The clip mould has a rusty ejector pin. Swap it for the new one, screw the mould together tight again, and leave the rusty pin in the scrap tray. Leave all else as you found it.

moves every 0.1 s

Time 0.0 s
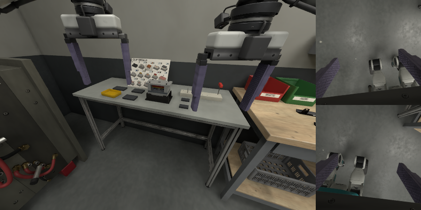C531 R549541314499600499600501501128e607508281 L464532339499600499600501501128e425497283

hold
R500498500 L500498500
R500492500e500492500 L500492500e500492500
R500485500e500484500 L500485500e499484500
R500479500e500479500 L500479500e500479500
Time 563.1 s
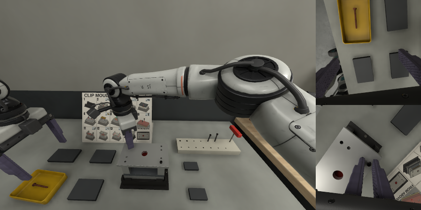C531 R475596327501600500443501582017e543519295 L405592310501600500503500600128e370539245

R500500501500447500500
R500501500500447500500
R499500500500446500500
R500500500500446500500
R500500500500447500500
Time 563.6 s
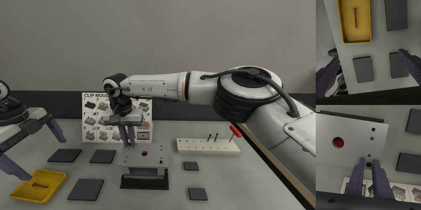C531 R475596326501600501400501494017e544523297 L405592310501600500503500600128e370539245

R500500500500447500500
R500501500500446500500
R500500501500446500500
R500500501500447500500
R500500500500447500500
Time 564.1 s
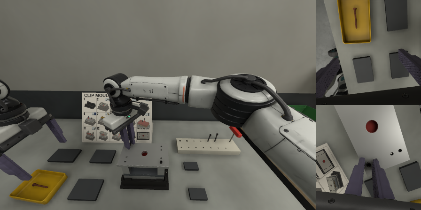C531 R476596326500600501453501412017e545526298 L405592310501600500503500600128e370539245

R500500500500446500500
R499500500500446500500
R500500500500447500500
R500500499500447500500
R500500500500446500500
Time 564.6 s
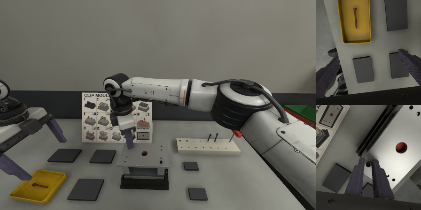C531 R477596326498600500551501414017e546529298 L405592310501600500503500600128e370539245

R500501500500446499500
R500501499500447499500
R500500500500447500500
R500499500500446500500
R500500500500446500500
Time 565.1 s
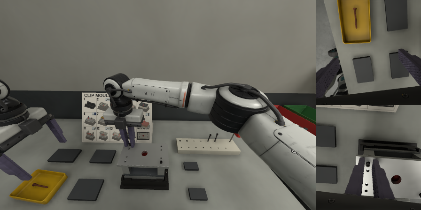C531 R477596327499600499600501500017e546531299 L405592310501600500503500600128e370539245

R499500500500446500500
R500500500500447499500
R500500500500451499500
R500500500500469500500
hold
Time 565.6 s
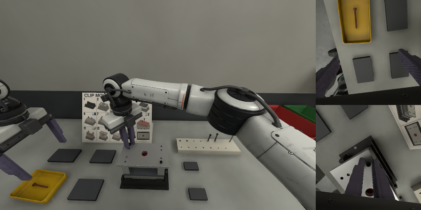C531 R476596328500600499564501577017e545533299 L405592310501600500503500600128e370539245

hold
R500500500500500500483
hold
hold
hold
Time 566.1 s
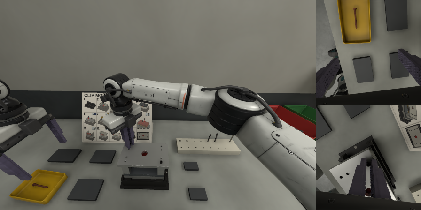C531 R476596328500600499563501578009e546533299 L405592310501600500503500600128e370539245

hold
hold
R500500500500504500500
R500500500500523500500
R500500500500543500500e500494499
R500500500500552500500
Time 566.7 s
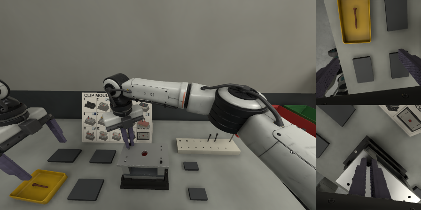C531 R476596327500600499590501543009e546532299 L405592310501600500503500600128e370539245

R500500500500553500500
R500500501500553500500
R500500501500554500500
R500500501500554500500
R500500500500553500500
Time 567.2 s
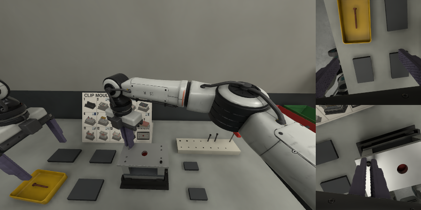C531 R476596327499600499584501445009e545530298 L405592310501600500503500600128e370539245

R500500500500553500500
R500500500500554500500
R500500500500554500500
R501500500500554500500
R501500500500554500500
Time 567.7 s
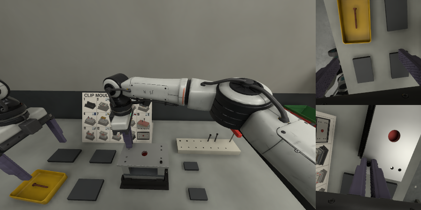C531 R476596326499600501496501400009e545528298 L405592310501600500503500600128e371539245

R501500500500553500500
R501500500500553500500e498492498
R501500500500554500500
R500500500500554500500
R500500500500553500500
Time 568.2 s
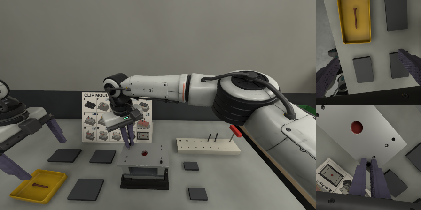C531 R475596326500600501413501451009e545524297 L405592310501600500503500600128e370539245

R500500499500553500500
R500500499500554500500
R500500499500554500500
R500500499500553500500
R500500499499553500500
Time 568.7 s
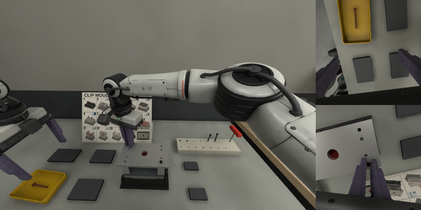C531 R475596327501600501409500540009e544521296 L405592310501600500503500600128e370539245

R500500499499554500500
R499500499500554500500
R499500499500553500500
R499500500500553500500
R499501500500550500514
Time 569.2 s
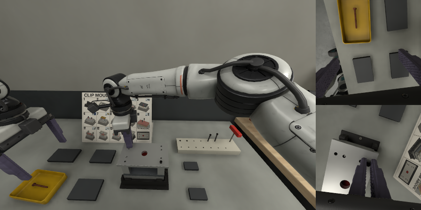C531 R475596328501600500497500600009e542518294 L405592310501600500503500600128e370539245

R499501500500531500508
hold
R500500500500501500500
hold
R500500501
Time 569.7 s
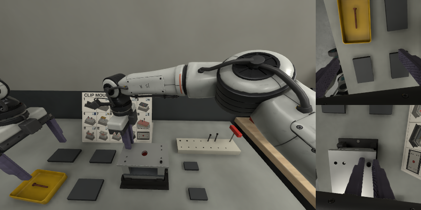C531 R475596328501600499515501599017e542517294 L405592310501600500503500600128e370539245

hold
hold
hold
R500500500500477500500
R500500499500454500500e503503502
R501501500500447500500
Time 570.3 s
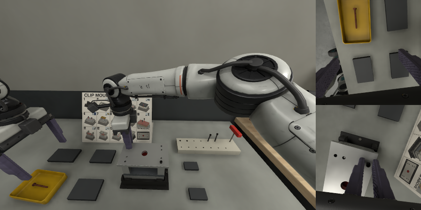C531 R475597327501600500480501598017e542518294 L405592310501600500503500600128e370539245

R500500500500447500500
R500500500500447500500
R500500501500446500500
R500500501500446500500
R500500500500447500500
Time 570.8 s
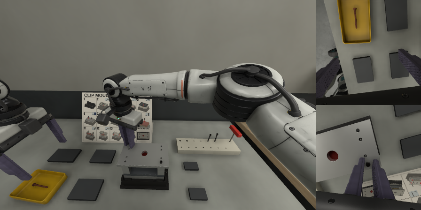C531 R475596327501600501406501534017e544522296 L405592310501600500503500600128e370539245

R500500499500447500500
R501499500500446500500
R501499500500446500500
R500500500500446500500
R500500500500447500500
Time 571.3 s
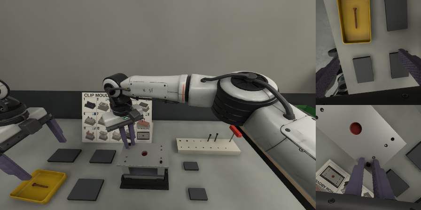C531 R475596326500600501422501437017e545525297 L405592310501600500503500600128e370539245

R500500500500447500500
R500501500500446500500
R500500500500446500500
R500500500500447500500
R500500500500447500500
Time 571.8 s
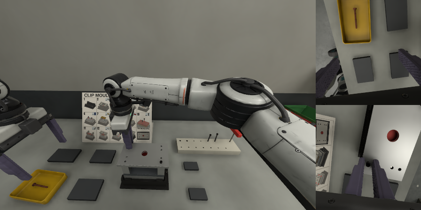C531 R476596326499600501513501401017e545528298 L405592310501600500503500600128e370539245

R500500500500446500500
R500500500500446500500
R500500500500446500500
R500500500500446499500
R500500500500447499500
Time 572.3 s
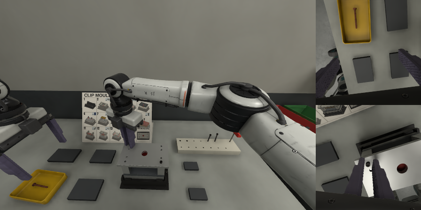C531 R477596327499600500587501451017e546531299 L405592310501600500503500600128e370539245

R499500500500447500500
R500500500500446500500
R500500500500446500500
R500500500500446500500
R500500500500450500500
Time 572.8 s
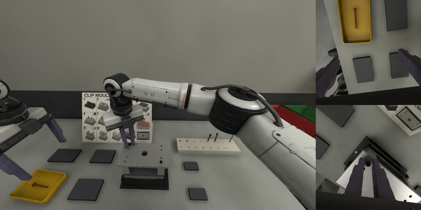C531 R476596328500600499581501559017e546533299 L405592310501600500503500600128e370539245

R500500500500469499500
hold
hold
R500500500500500500483
hold
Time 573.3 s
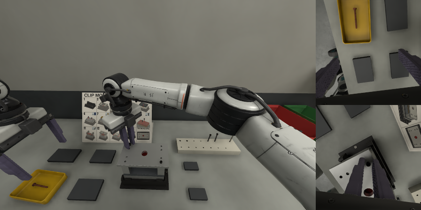C531 R476596328501600499562501579017e545533299 L405592310501600500503500600128e370539245

hold
hold
R500500500500504500500
R500500500500523500500
R500500500500543500500e501494499
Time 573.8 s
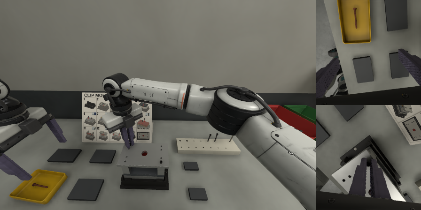C531 R476596327500600499579501561009e545533299 L405592310501600500503500600128e370539245

R500500500500552500500
R500500500500554500500
R500500500500554500500
R500500500501553500500
R500500500501553500500
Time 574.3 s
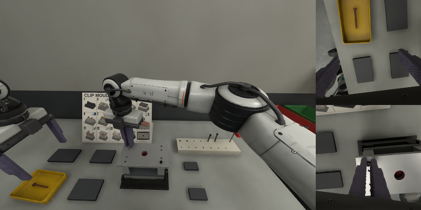C531 R476596327499600500593501464009e545530298 L405592310501600500503500600128e370539245

R500501500500554500500
R500501500500554500500
R500501500500553501500
R500501500500553501500
R500501500500554500500
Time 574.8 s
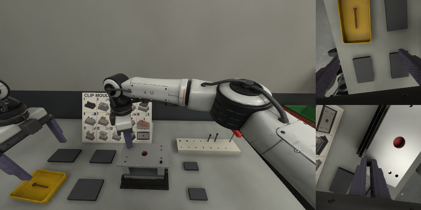C531 R476596326499600501518501402009e545529298 L405592310501600500503500600128e370539245

R500501500500554500500
R500501500500553500500
R500501500500553500500
R500501500500554500500e498493498
R500501500500554500500
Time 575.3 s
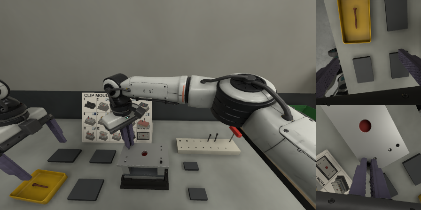C531 R475596326500600501425501434009e545526297 L405592310501600500503500600128e370539245

R500501500500554500500
R500501500500553500500
R500501500500553500500
R500501500500554500500
R500501500500554500500
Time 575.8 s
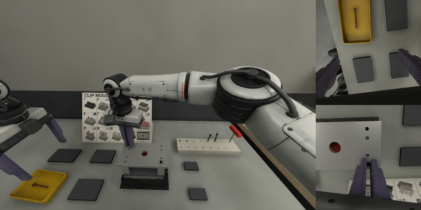C531 R475597327501600501405501530009e544523296 L405592310501600500503500600128e370539245

R500501500500553500500
R499501500500553500500
R499501500500554500500e496492496
R500501500500554500500
R500501500500553500500
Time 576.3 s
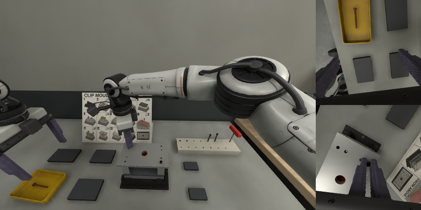C531 R475596328501600500477501597009e543519295 L405592310501600500503500600128e370539245

R500501500500549500514
R500501500500531500508
hold
R500501500500501500500
hold
hold
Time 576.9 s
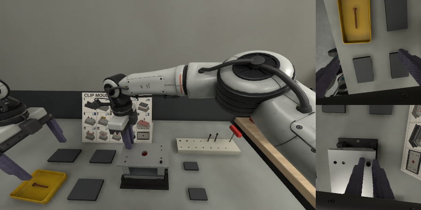C531 R475597328501600499514501599017e542517294 L405592310501600500503500600128e370539245

R500500500500477500500
R500500500500454500500
R500500500500447500500
R500500501500447500500
R500500501500447500500
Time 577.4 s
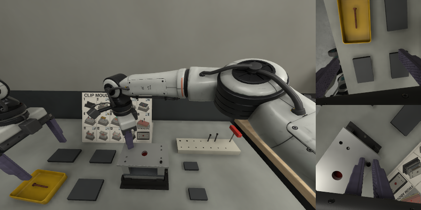C531 R475597327501600500443501582017e543520295 L405592310501600500503500600128e370539245

R500500500500447500500
R499500500500447500500
R500500499500446500500
R500500500501446500500
R500500500500447500500
